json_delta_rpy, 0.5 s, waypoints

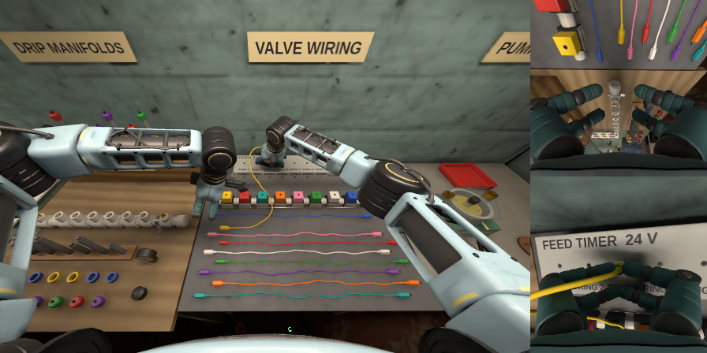R 646 -14 86, 35 14 -93, -3 -99 -16, 4, tips 19 -9 105, 19 11 107, -19 4 111, -19 -4 111. L 408 167 153, 1 34 -94, -100 0 -1, 35, tips 19 25 110, 19 -26 110, -19 -26 110, -19 25 110. Base. Head 0 49. Camera 132 1 591, 66 0 -75, 0 -100 0

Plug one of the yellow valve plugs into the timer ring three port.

{"right": {"position": {"x": -0.8, "y": -0.2, "z": -16.6}, "rotation": {"roll": 0.0, "pitch": 0.2, "yaw": -0.1}, "grip": 0.00, "thumb": {"thumb_x": 0.0, "thumb_y": 13.9, "thumb_z": -11.4}, "index": {"index_x": 0.0, "index_y": -22.8, "index_z": -25.0}, "middle": {"middle_x": 0.0, "middle_y": -25.9, "middle_z": -33.9}, "ring": {"ring_x": 0.0, "ring_y": 25.8, "ring_z": -33.8}}, "left": {"position": {"x": 0.4, "y": -0.2, "z": -0.1}, "thumb": {"thumb_x": 0.0, "thumb_y": 0.2, "thumb_z": 0.1}, "index": {"index_x": 0.0, "index_y": -0.4, "index_z": 0.1}, "middle": {"middle_x": 0.0, "middle_y": 0.2, "middle_z": -0.7}, "ring": {"ring_x": 0.0, "ring_y": -0.2, "ring_z": -0.7}}, "base": {"forward": 0.0, "left": -0.2, "turn_left": 0.0}}
